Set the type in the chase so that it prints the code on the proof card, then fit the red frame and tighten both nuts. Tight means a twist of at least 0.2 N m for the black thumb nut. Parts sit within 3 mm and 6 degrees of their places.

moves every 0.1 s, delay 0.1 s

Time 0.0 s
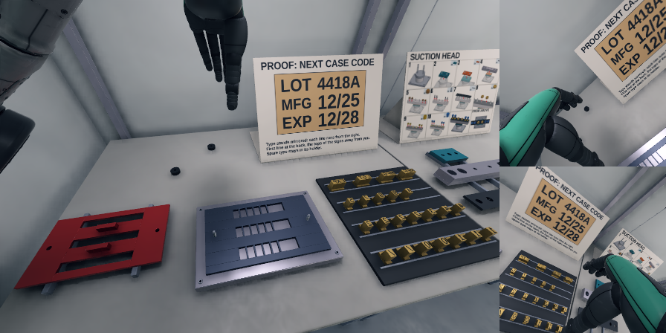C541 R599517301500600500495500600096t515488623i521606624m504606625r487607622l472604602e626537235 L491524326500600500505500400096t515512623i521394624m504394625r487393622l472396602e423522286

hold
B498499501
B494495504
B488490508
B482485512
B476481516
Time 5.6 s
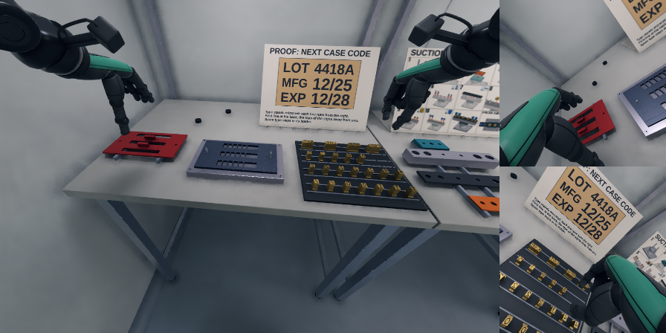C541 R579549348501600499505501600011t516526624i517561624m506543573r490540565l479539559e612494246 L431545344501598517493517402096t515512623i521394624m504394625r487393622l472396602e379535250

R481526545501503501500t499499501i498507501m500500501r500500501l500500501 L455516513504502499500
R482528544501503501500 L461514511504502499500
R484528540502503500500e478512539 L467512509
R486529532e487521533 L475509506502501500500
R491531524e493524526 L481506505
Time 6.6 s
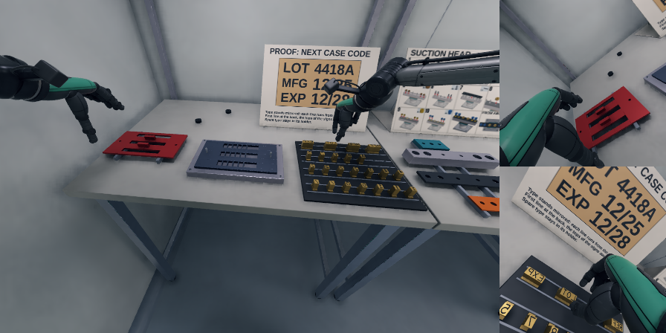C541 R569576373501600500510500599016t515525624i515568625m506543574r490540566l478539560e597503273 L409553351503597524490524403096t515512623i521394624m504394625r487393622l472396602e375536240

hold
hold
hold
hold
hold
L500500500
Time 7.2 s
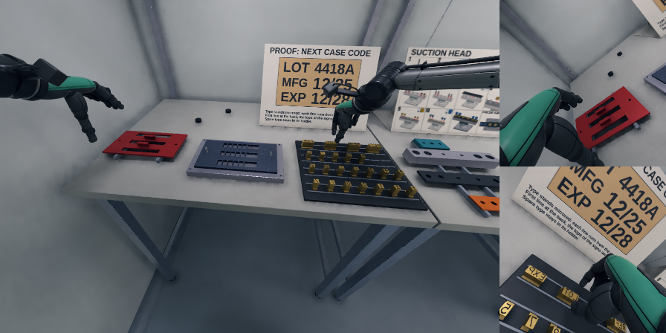C541 R568576373501600500510500599016t515525624i515568625m506543574r490540566l478539560e598504273 L409553350503597524490524403096t515512623i521394624m504394625r487393622l472396602e374536240

R501499500
hold
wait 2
R497503499
R494508499
R494514500
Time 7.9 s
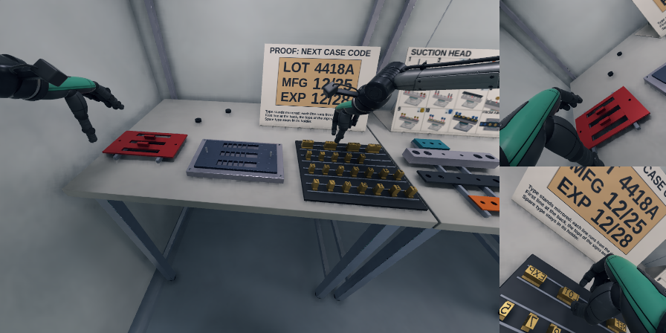C541 R568577373500600500510500599016t515525624i515568625m506543574r490540566l478539560e598504274 L409553350503597524490524403096t515512623i521394624m504394625r487393622l472396602e374536240

R496516501
R499514500
R501509500
R501504500
hold
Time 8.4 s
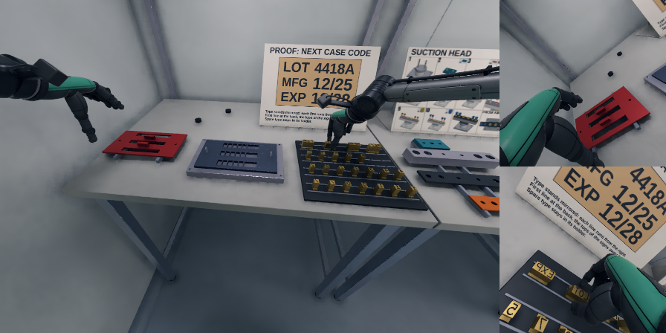C541 R567583374501600500510500599016t515525624i515568625m506543574r490540566l478539560e597506275 L409553350503597524490524403096t515512623i521394624m504394625r487393622l472396602e374536240

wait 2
Rt500506500i500496500
hold
Rt500506500i500496500
Rt500505500i500496500
Rt500505500i500496500
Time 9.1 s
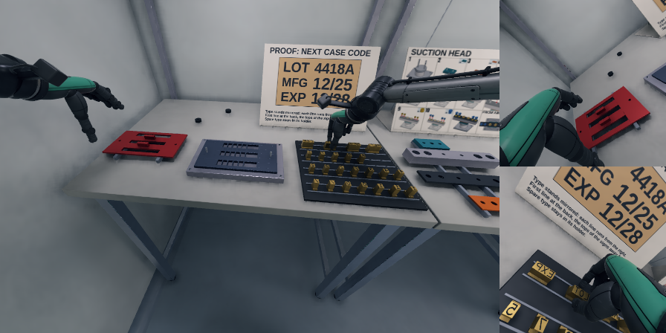C541 R567583373501600500510500599007t515531625i515564625m506543574r490540566l478539560e596506275 L409553350503597524490524403096t515512623i521394624m504394625r487393622l472396602e374536240

Rt500505500i500496500
Rt500499500i500495500
Rt500501499i500499500
Rt501507498i501495498m500500499r500500499l501500499
Rt501514496i501491497m500500497r500500497l501500497
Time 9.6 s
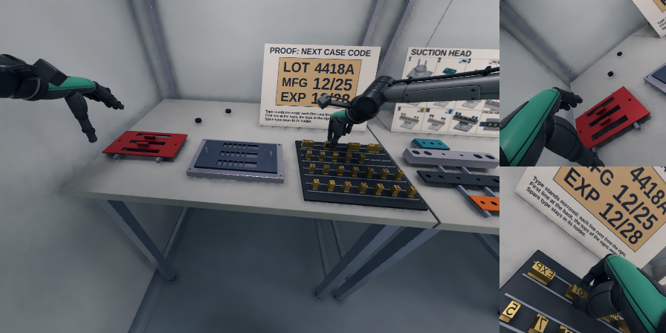C541 R567583373501600500510500599003t515534624i516560625m506543574r490540566l479539560e596506275 L409553350503597524490524403096t515512623i521394624m504394625r487393622l472396602e374536240

Rt501517495i502487496
Rt501515495i502487495m500500497r500500497l501500497
R500497500i502486495m500500497r500500497l501500498
R500491500m500500497l500500498
R499481499m500500497r500500497l500500498
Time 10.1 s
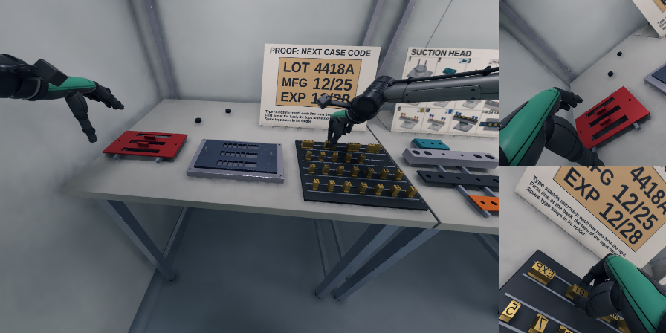C542 R567582373501600500510500599001t515536624i516560625m506544569r490540561l479539555e597505275 L409553350503597524490524403096t515512623i521394624m504394625r487393622l472396602e374536240

R498472498
R487470498m500500497r500501497l500501498e500494497
R469475497e494496503
R454484496e489502510
R448491496m500500497r499501498l500501498e484502513
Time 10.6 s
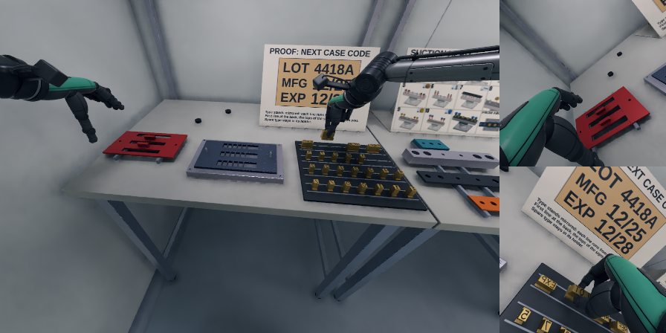C541 R556570373500600500510500599001t515536624i516560625m506544566r490541558l479540553e595503275 L409553351503597524490524403096t515512623i521394624m504394625r487393622l472396602e374536240

R447497496499501500500e480504516
R446496498e476502516
R449497497m500501499r500502499l500501499e480512517
R455499497e488531519 Le500502500
R463500497e494548519
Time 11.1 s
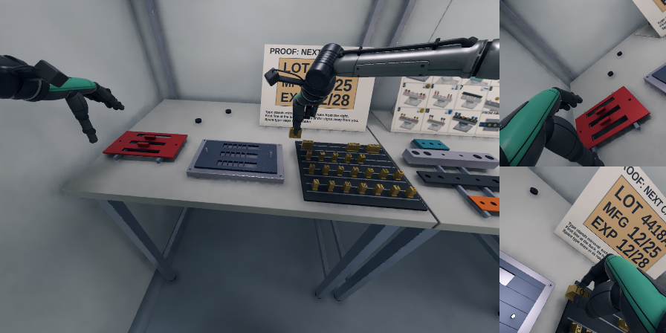C541 R530569371501600499511500599001t515536624i516560625m507545563r490543556l478542551e586509284 L409553351503597524490524403096t515512623i521394624m504394625r487393622l472396602e375537240

R478500498501501501500e498543513
R491500498
R499498499
hold
hold
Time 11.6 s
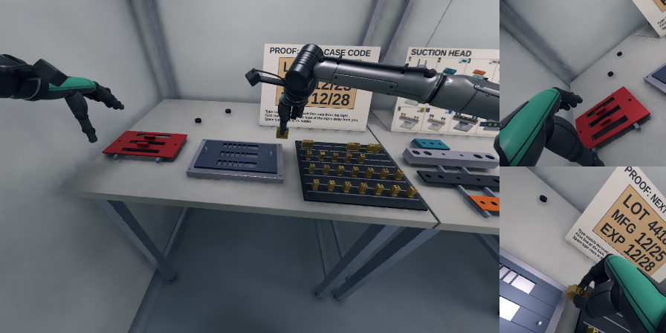C541 R524569370500600500512500599001t515536624i516560625m507545563r490543556l478542551e585520287 L409553350503597524490524403096t515512623i521394624m504394625r487393622l472396602e374537240

R503499496
R508499492e510495494
R516498486e516487489
R522496480e522481483
R529495472e528476475 Le500499500
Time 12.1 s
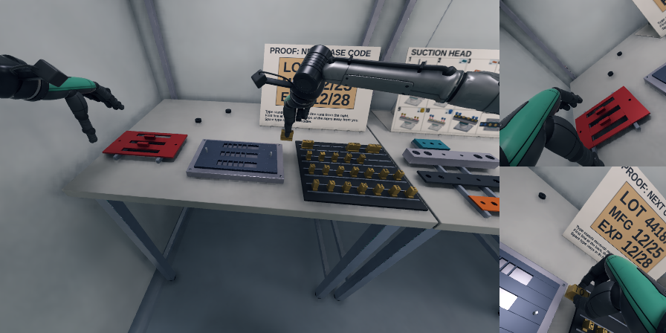C542 R530569365500600501512499599001t515536624i516560625m507545563r490543556l478542551e591516283 L409553350503597524490524403096t515512623i521394624m504394625r487393622l472396602e375537240

R534494467e533477468
R537494464e536487465
R538495463
R538495465
R538495467
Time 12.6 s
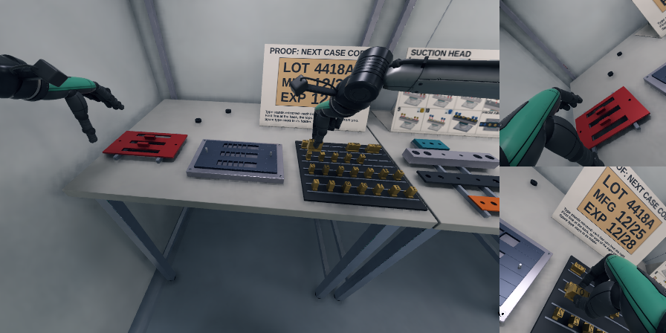C541 R548567348500600501512499599001t515536624i516560625m507545563r490543556l478542551e609511265 L409553351503597524490524403096t515512623i521394624m504394625r487393622l472396602e374536240

R538495468
R538495468
R537496469
R534496471
R528497475
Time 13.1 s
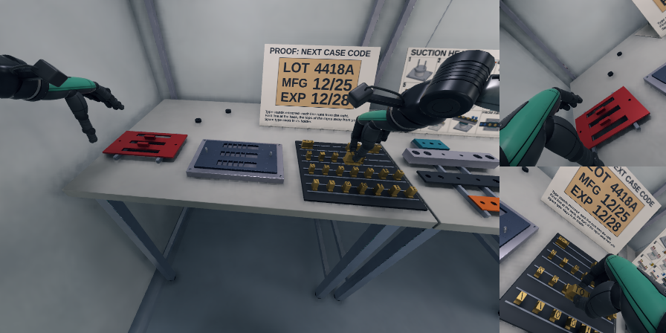C541 R566565332499600501512499599001t515536624i516560625m507545563r490543556l478542551e623521244 L409553351503597524490524403096t515512623i521394624m504394625r487393622l472396602e374536240

R523497479
R517497485
R513498490t502514495
R507499495
R503499498
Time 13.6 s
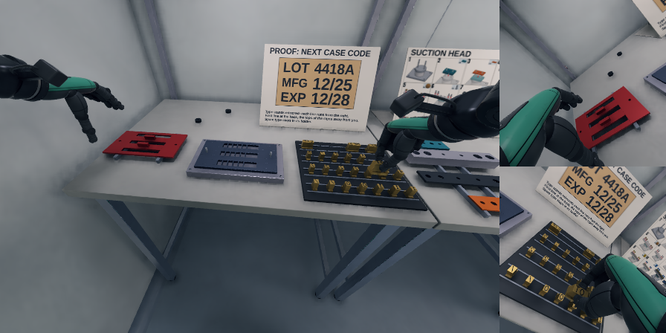C541 R574564325500600501512499599001t515536624i516560625m507545563r490543556l478542551e626529235 L409553350503597524490524403096t515512623i521394624m504394625r487393622l472396602e374536240

hold
hold
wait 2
R503499499500501500500
R506499498500502499500
R510498498500503499500
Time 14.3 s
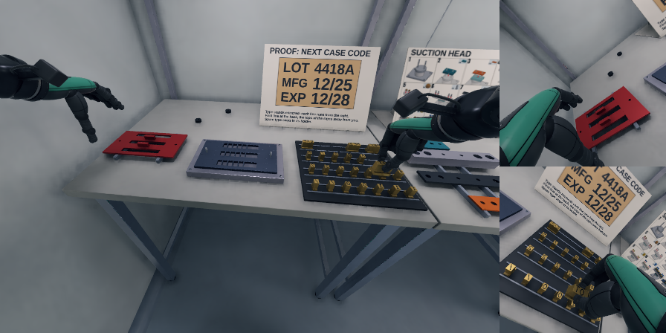C541 R576564324500600500513500599001t515536624i516560625m507545563r490543556l478542551e626529234 L409553350503597524490524403096t515512623i521394624m504394625r487393622l472396602e374536240

R512498497500503499500
R514498497500503499500
R514498496500503499500
R514499496500504500500e500510493
R512500496500503500500e500511493
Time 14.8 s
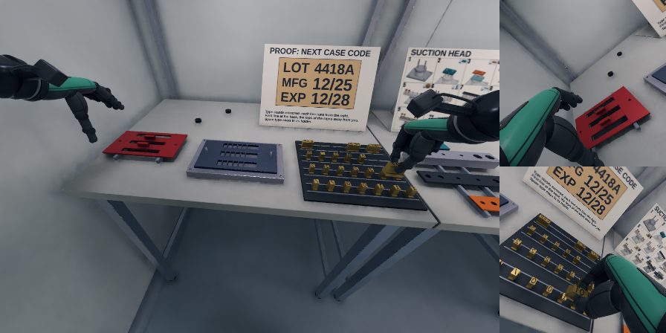C542 R583563322501600500520500598001t515536624i516560625m507545563r490543556l478542551e627532230 L409552350503597524490524403096t515512623i521394624m504394625r487393622l472396602e374536240

R509501496500502500500e500511495 Le500497499
R505500498500502500500e499520501 Le500495497
R501501498500501501500e497523505
R497502500499500501500e497525508
R493502502499498501500e497521509
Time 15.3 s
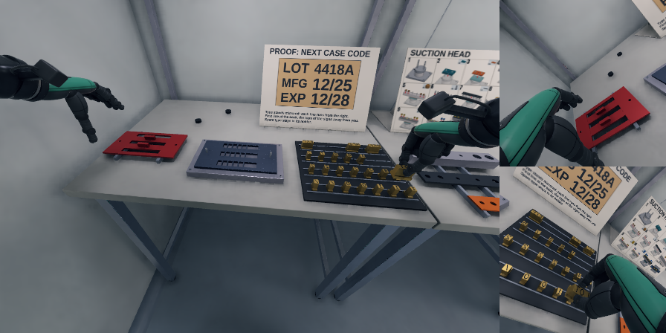C541 R584565322500600499521501598001t515536624i516560625m507545563r490543556l478542551e626543231 L409553351503597524490524403096t515512623i521394624m504394625r487393622l472396602e374536240

R491500503500497501500e496515510
R489500502500497501500t503513496e496514510
R487497502500497500500e496511512
R487497502500497500500e496508512
R488497503501496500500e496508511
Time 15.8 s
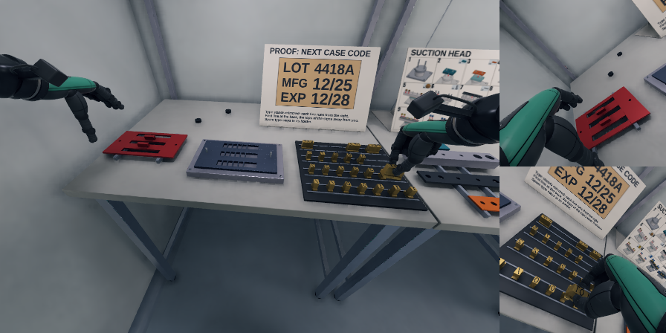C541 R579564323499600499516501599001t516536624i516559625m507545563r490543556l478542551e624549237 L409553351503597524490524403096t515512623i521394624m504394625r487393622l472396602e374536240

R490497503501497500500e496507509
R492498502500498500500e497504508
R495498501500498500500e498502505
R498499500
hold
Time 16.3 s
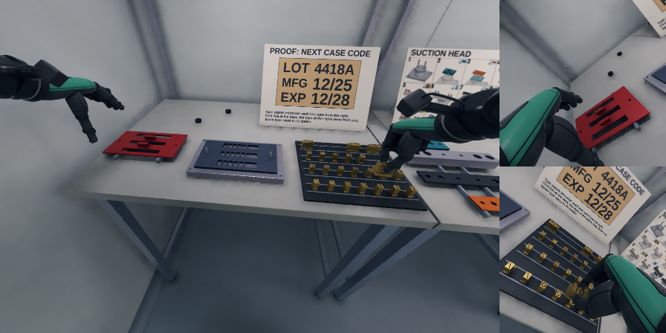C541 R576564324500600500512500599001t516536624i516559625m507545563r490543556l478542551e623551240 L409553351503597524490524403096t515512623i521394624m504394625r487393622l472396602e374536240

hold
R494500503
R488500506t500514496
R480500511
R472501515
R463503522
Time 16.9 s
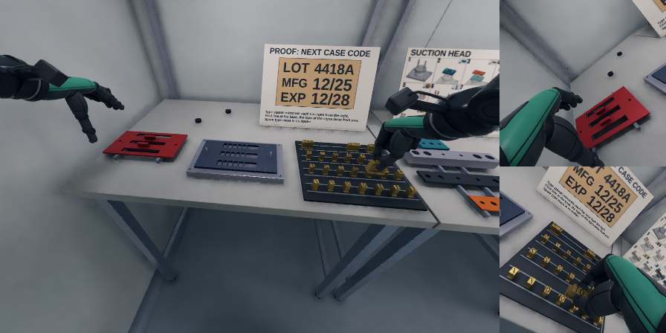C541 R570564327500600500512500599001t515536625i516560625m507545563r490543556l478542551e618555249 L409553351503597524490524403096t515512623i521394624m504394625r487393622l472396602e374536240

R456504527
R454504529
R455504529
R454504529
R452504530
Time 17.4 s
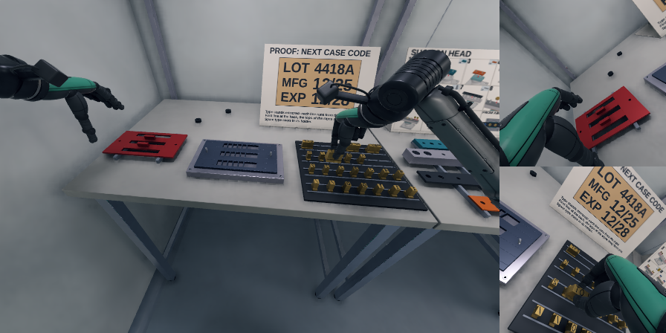C541 R548566341500600499512501599001t515536625i516560625m507545563r490543556l478542551e599562271 L409553350503597524490524403096t515512623i521394624m504394625r487393622l472396602e374536240

R451504530
R451503530
R452502531
R452501531
R453501530
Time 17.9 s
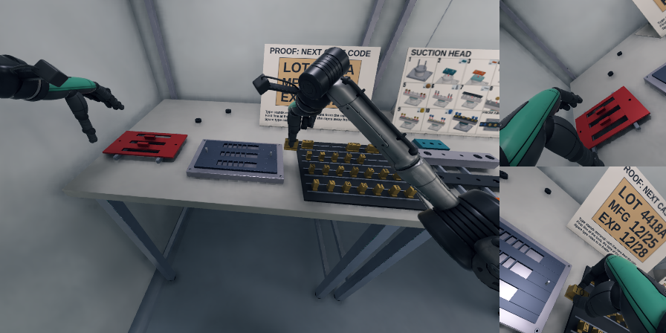C541 R523568357500600499512501599001t515536625i516560625m507545563r490543556l478542551e576559286 L409553350503597524490524403096t515512623i521394624m504394625r487393622l472396602e374536240

R454501527
R460503523
R468506519
R479511513
R488515506
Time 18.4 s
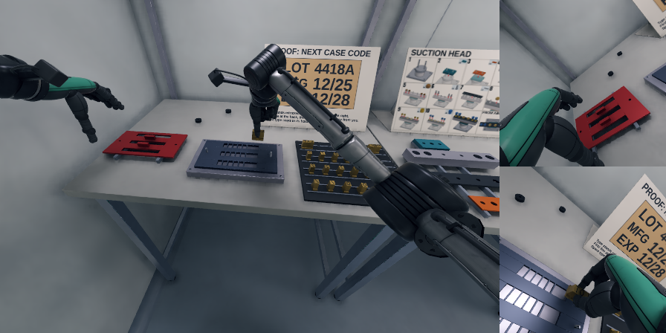C541 R502570369501600499512501599001t515536625i516560625m507545563r490543556l478542551e558554292 L409553351503597524490524403096t515512623i521394624m504394625r487393622l472396602e375536240

R496515502
R500510500
R501505499
hold
hold
